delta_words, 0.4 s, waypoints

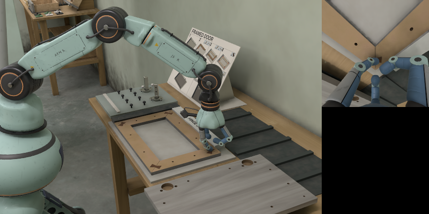R 129 682 1153, -1 100 1, 79 0 61, 10, tips 0 2 146, 16 9 108, -16 9 108. Base. Camera 699, -2 41 91, 100 5 0

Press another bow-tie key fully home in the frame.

R down 11 away 2 tipaway 0 open 4t500490505i500500500m500500500 B500500500
